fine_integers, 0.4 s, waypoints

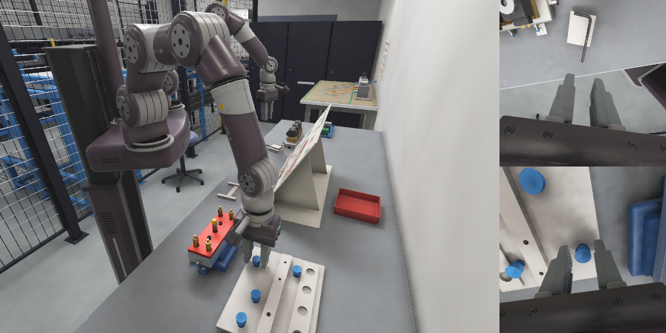R 325 -468 881, 0 0 -100, -86 50 0, 31. L 486 232 1012, 0 0 -100, -78 -63 0, 24. Base. Camera 247 -892 1353, 13 88 -47, 99 -14 0
32515,-46767,88150,-15628,27229,-26,3134,48579,23214,101160,-28312,13535,-14,2351,0,0,0

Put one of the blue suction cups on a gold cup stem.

32471,-46752,87776,-15623,27228,-71,3134,48564,23234,101161,-28309,13530,-8,2351,-2,9,3
